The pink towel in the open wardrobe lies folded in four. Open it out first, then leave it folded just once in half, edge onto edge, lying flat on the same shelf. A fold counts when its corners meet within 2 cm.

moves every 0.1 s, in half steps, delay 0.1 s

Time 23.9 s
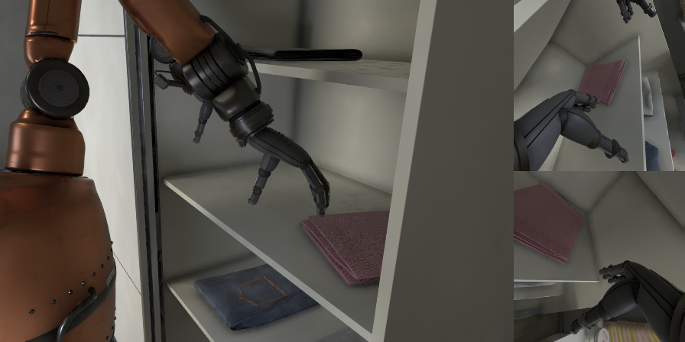C517 R517556389501600500598499481081t513490603i518589604m503590605r489590602e437462368 L486550459501600500402501520081t513510603i518411604m503411605r489410602e409449474

hold
R500498500
Re497504497 L500506500e500506500
Re494508493 L500512500e500512500
Re491514490 L498518499e498520499
Re490516489 L498522499e498524499
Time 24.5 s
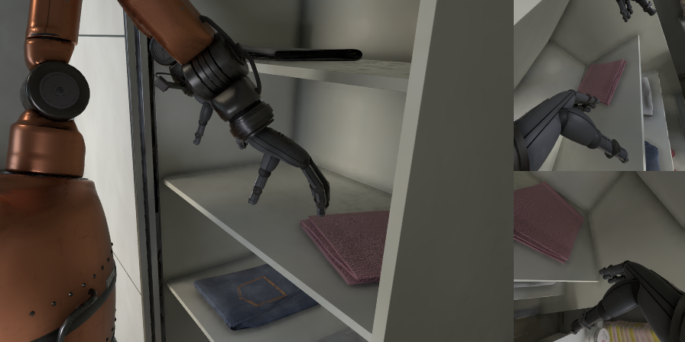C517 R517556389501600500598499481081t513490603i518589604m503590605r489590602e436463368 L486552459501600500402501520081t513510603i518411604m503411605r489410602e410451474

Re488520488 L500528500e500530500
Re486524487 L500532500e500534500
Re485528485 L500534500e498536499
Re485530485 L500538500e498540499
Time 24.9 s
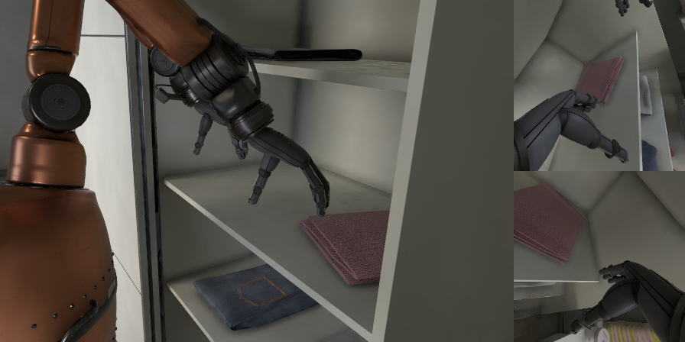C517 R517556389501600500598499481081t513490603i518589604m503590605r489590602e434467365 L486558459501600500402501520081t513510603i518411604m503411605r489410602e410457474

Re484532487 L500540500e500542500
Re484534487 L501542498e503542499
Re485534489 L500542500e501542498
Re487534490 L498542499e500542500
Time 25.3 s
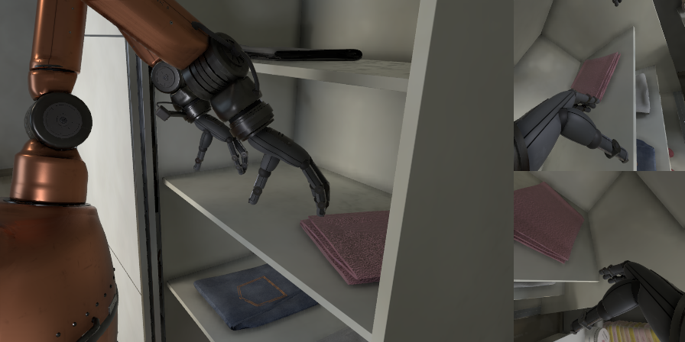C517 R517556389501600500598499481081t513490603i518589604m503590605r489590602e431474362 L486566459501600500402501520081t513510603i518411604m503411605r489410602e410465474

Re487536490 L498542499e500542500
Re488536493 L500538500e497542501
Re490532493 L500534500e497538501
Re492528494 L500530500e500532500
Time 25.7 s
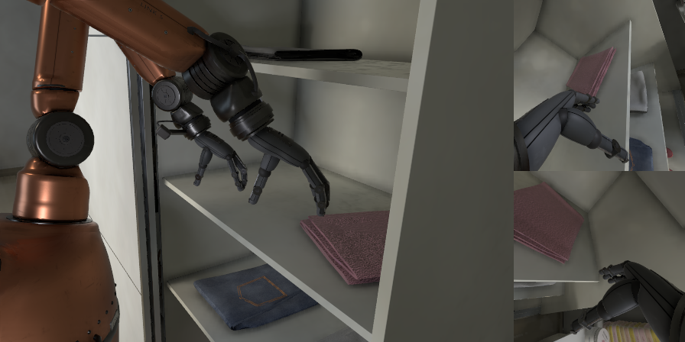C517 R517556389501600500598499480081t513490603i518589604m503590605r489590602e428482360 L486575459501600500402501520081t513510603i518411604m503411605r489410602e409475474

R500500500e493524495 L500526500e500526500
Re496520498 L500522500e500522500
L500516500e500516500
L500510500e500510500
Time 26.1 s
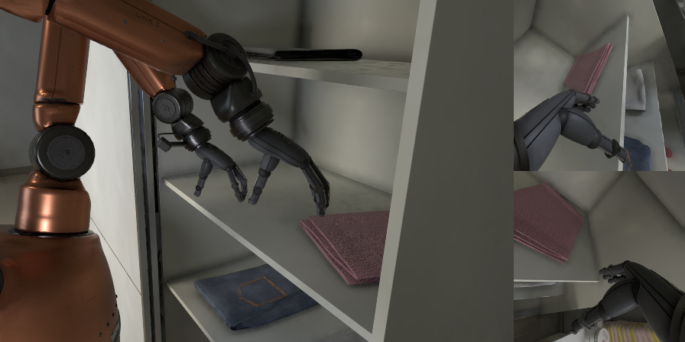C517 R517556389501600500598499480081t513490603i518589604m503590605r489590602e426487359 L486581459501600500402501520081t513510603i518411604m503411605r489410602e409481474

hold
hold
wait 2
R500500500
Re498510499 Le487512505
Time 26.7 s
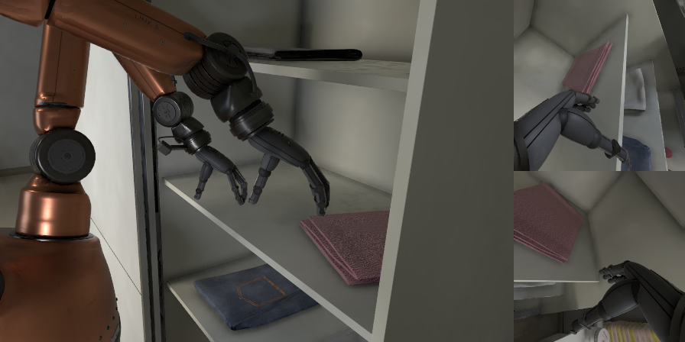C517 R517556389501600500598499480081t513490603i518589604m503590605r489590602e426488359 L486583459501600500402501520081t513510603i518411604m503411605r489410602e409482474

Re496518498 L498498499e477522507
Re494522498 Le473528508
R500496500e494524498 L500498500e473528506
Re494530498 Le473534506
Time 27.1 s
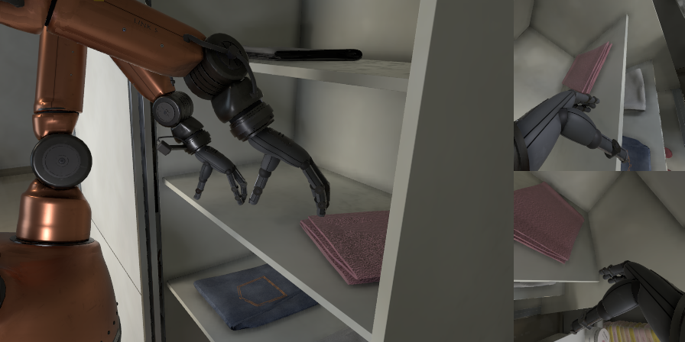C517 R517556389501600500598499480081t513490603i518589604m503590605r489590602e425491359 L486582459501600500402501520081t513510603i518411604m503411605r489410602e406486475

Re494534498 Le469538506
Re494536498 Le470542504
Re494538499 Le471544502
Re496540500 L500498500e471546502
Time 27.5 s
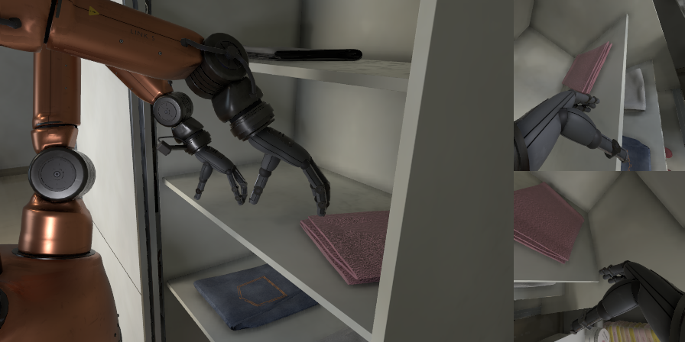C517 R517556389501600500598499480081t513490603i518589604m503590605r489590602e424498358 L486583459501600500402501520081t513510603i518411604m503411605r489410602e400494476

Re496542500 Le473546501
Re497542501 Le478546501
Re499542502 Le480546502
Re499542502 Le482546501
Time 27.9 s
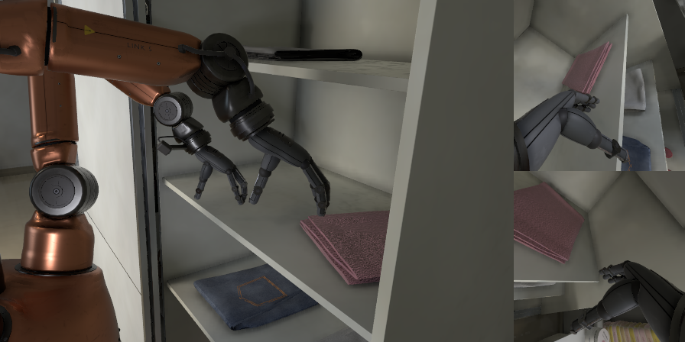C517 R517556389501600500598499480081t513490603i518589604m503590605r489590602e423507358 L486582459501600500402501520081t513510603i518411604m503411605r489410602e394503476

Re501542503 L500500500e484546502
Re502540505 Le487542501
R502500501e502534505 Le489536500
Re503528503 L500500500e493530501
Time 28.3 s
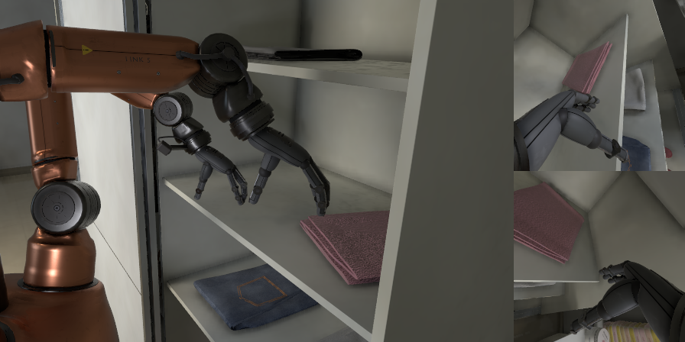C517 R517555389501600500598499480081t513490603i518589604m503590605r489590602e423516359 L486582459501600500402501520081t513510603i518411604m503411605r489410602e390513477

R500502500e503524503 Le496524500
Re501520503 L500502500e496520498
Le498514499
hold
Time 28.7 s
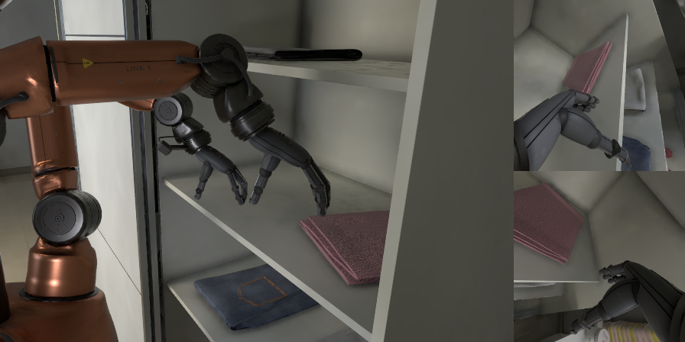C517 R517556389501600500598499480081t513490603i518589604m503590605r489590602e423521360 L486583459501600500402501520081t513510603i518411604m503411605r489410602e388519477

hold
hold
L535500494496500485500
L570500485491500470500
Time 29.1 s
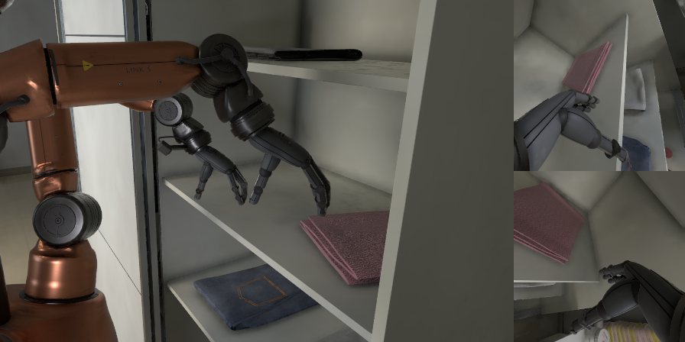C517 R517556389501600500598499480081t513490603i518589604m503590605r489590602e424522360 L487582459502600500402502520081t513510603i518411604m503411605r489410602e388519477

L585500480489500465500
L587500481487500464500
L587500481488498462500
L586500483488498462500
